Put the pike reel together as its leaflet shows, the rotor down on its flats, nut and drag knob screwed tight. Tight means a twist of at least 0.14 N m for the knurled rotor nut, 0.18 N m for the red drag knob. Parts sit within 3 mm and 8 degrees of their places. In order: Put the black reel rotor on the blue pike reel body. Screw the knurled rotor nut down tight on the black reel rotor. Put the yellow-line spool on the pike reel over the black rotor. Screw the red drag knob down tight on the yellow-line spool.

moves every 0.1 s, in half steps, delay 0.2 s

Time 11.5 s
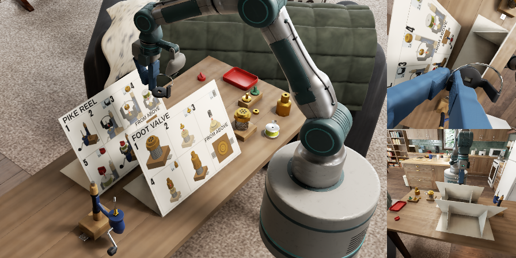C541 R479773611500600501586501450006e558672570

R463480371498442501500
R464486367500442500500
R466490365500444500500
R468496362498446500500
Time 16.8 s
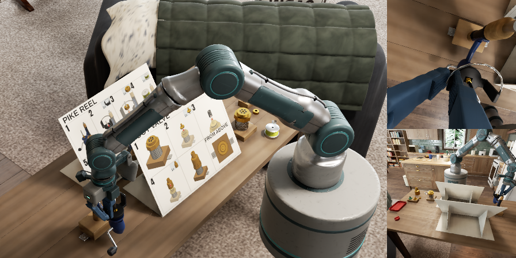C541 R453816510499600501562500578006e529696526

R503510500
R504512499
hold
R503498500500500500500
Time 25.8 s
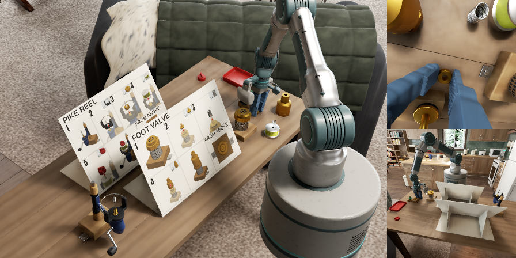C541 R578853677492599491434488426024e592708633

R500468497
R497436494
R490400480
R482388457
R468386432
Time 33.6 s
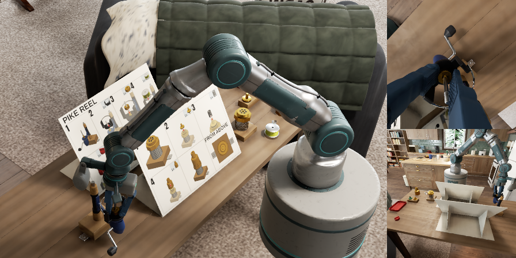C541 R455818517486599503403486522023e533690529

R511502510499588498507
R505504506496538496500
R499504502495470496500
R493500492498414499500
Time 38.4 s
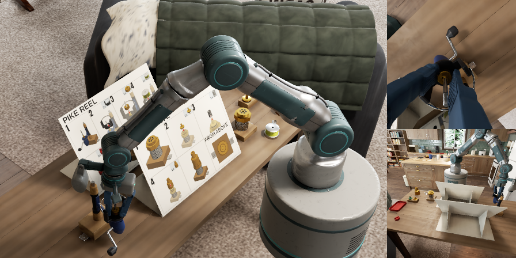C541 R455819517489599502403489523024e532691529

R514496511500606500515
R509496508502562499507
R503496503501498499500
R496496495500434500500
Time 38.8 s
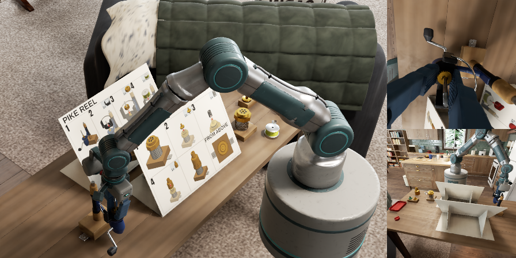C541 R456819519493599508438489577024e532692529

R493496489500392500500
R494498487501378501500
R498500488501394502484
R504498492498440501500
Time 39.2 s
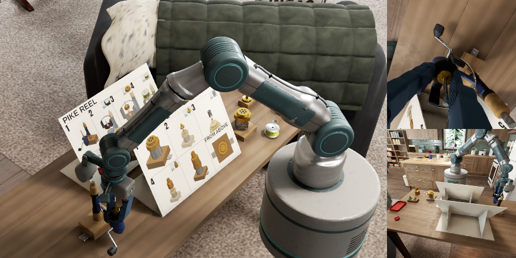C541 R455819518490599504409489539031e532692529

R506498497498478500500
hold
R506498500
R506498500500502500500
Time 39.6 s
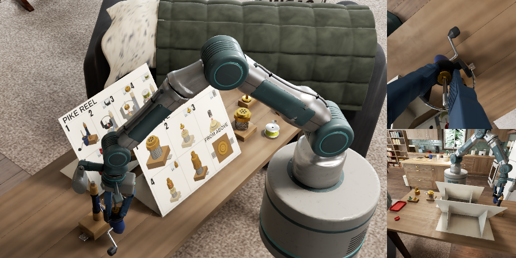C541 R455819517489599500401489502024e532691530

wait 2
R508498504500548500500
R508496510500596500500
R512496513500624500500
R513496512502622499515
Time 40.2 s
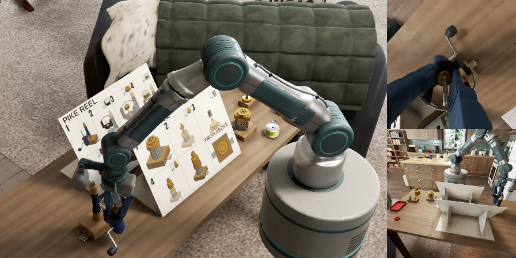C541 R455819517489599502403489523024e532691530

R510496508502584499507
R506496506500532500500
R497496500500464500500
R493496492500408500500
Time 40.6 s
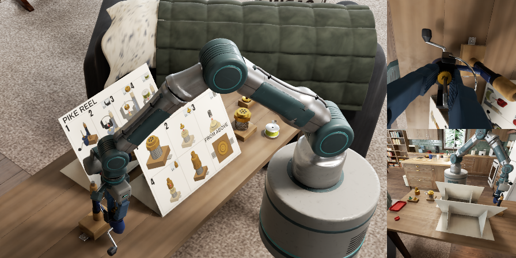C541 R456819519493599509439489579030e531692528

R492496485500378500500
R497496485498378501484
R502498488499416503500
R505498495500468502500
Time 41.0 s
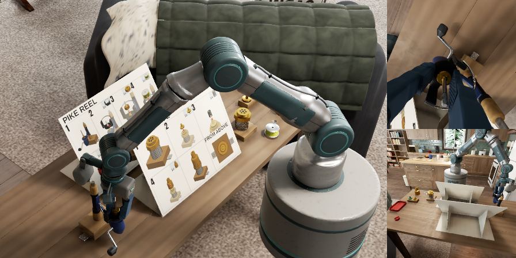C541 R455819517490599503405489529027e532692529

R506498504500536500500
R508498510500588500500
R510498513500618500490
R513498513500622500515
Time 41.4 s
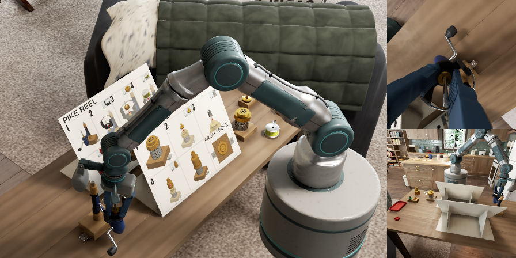C541 R455819517490599502403489521023e532691529

R511498510501588502508
R505498509
R499496502500468500500
R493496492500412500500
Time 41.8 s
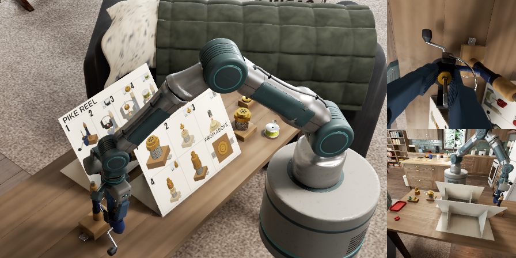C541 R456819519493599509440489579030e531692528

R494496486500380500500
R497498482500376500485
R501498488500412500500
R505500495
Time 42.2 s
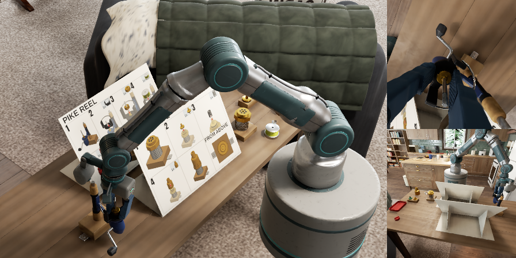C541 R455819518490599504406489531026e532692529

R506498504498530502500
R508498510500584500500
R512498513500616500500
R514498512500624500514
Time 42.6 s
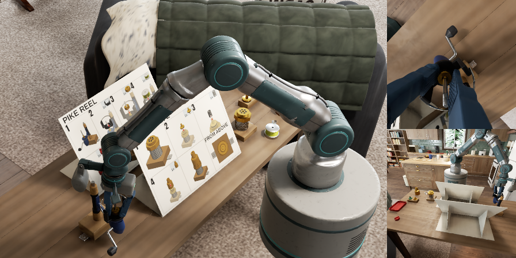C541 R455819517489599502403489519024e532691529

R512498509500594500507
R507498508
R502498501503478500500
R495496494502418501500
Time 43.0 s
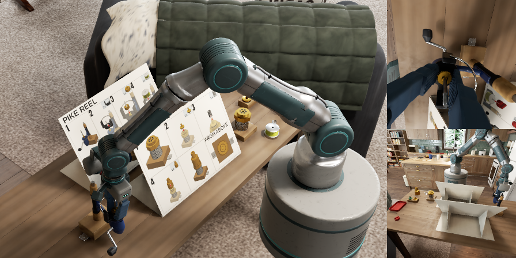C541 R456819519493599508439489578030e531692528

R493496486500382500500
R495498484500374500484
R501498488498408501500
R505498495
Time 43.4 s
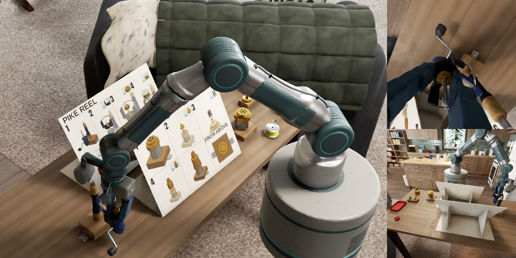C541 R455819518490599504406489533026e532692529

R506498504500524500500
R508498510500578500500
R511498513500614500500
R514498513500626500515
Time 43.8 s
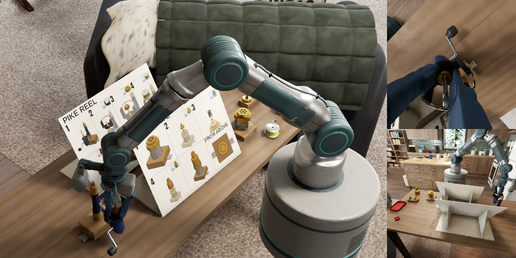C541 R455819517489599502402489518024e532691530

R512496510502598499507
R507496508503550500500
R502496501502484501500
R495496494500422500500
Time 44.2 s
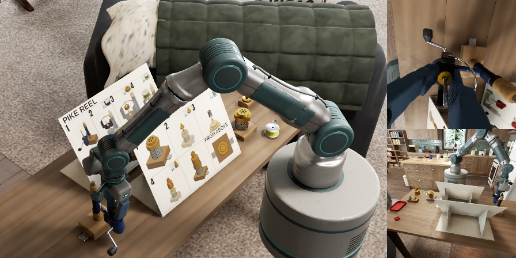C541 R456819519494599508439489578030e531692528

R493496486500384500500
R494498484500374500484
R500498487498404501500
R504498493498452500500
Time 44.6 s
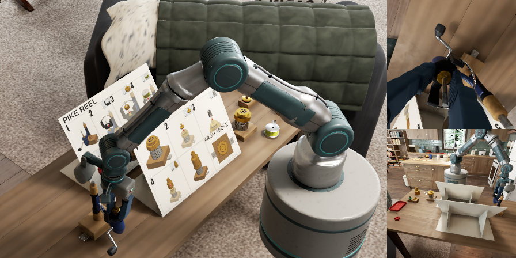C541 R455819517490599503404489524025e532692529

R506498501500516502500
R506498508500574500500
R509498511500612500500
R512498513500626500500
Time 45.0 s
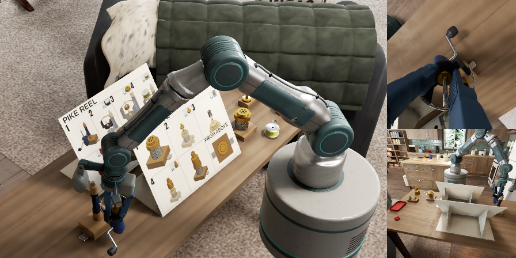C541 R455819517489599502402489516024e532691529

R510498511500602500514
R506498508501554502507
R500496503502490501500
R496496495500428500500
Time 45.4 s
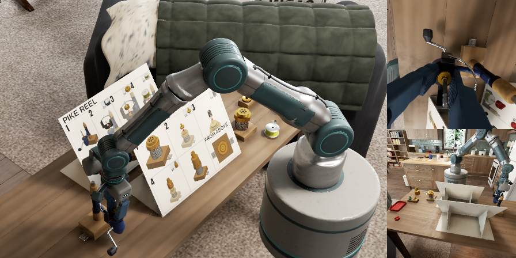C541 R456819519493599508440489579038e531693528

R493496489500388500500
R495498485500372500500
R500498487500398500484
R504498493500446500500
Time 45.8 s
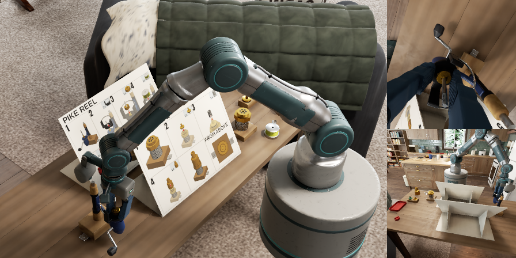C541 R455819517490599503404489527031e532692529

R506496497
hold
hold
R506498506500548500500
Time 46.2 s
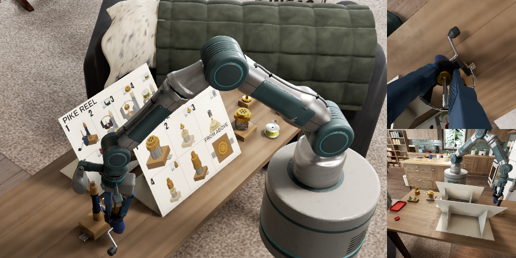C541 R455819517489599501401489503024e532691529

R508498512500596500500
R510498513500622500500
R513498512500622500515
R511496510500584500507
